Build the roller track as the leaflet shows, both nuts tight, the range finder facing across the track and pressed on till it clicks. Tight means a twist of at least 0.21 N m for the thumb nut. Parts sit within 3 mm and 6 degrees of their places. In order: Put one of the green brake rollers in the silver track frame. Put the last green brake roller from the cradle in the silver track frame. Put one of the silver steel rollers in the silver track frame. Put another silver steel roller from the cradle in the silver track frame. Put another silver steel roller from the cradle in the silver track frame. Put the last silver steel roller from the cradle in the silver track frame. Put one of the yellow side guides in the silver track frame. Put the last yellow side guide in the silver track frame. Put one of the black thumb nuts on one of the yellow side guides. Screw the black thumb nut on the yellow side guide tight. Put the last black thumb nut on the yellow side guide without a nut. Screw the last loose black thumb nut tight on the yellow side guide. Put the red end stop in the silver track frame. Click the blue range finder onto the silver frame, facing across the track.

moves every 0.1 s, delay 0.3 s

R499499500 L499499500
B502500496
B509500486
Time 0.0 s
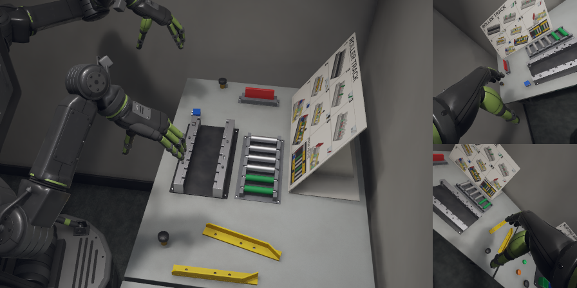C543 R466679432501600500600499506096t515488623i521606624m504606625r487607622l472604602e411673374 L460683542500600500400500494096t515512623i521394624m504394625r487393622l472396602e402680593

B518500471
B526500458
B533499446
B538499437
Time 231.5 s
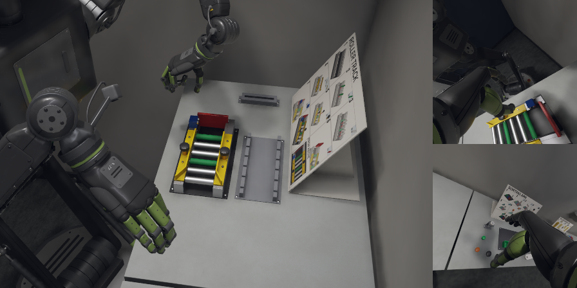C543 R468653364501600500588499452096t515488623i521606624m504606625r487607622l472604602e390647344 L479700513500600498599499486052t515487624i523419626m507420625r490460566l479461560e478598552

done
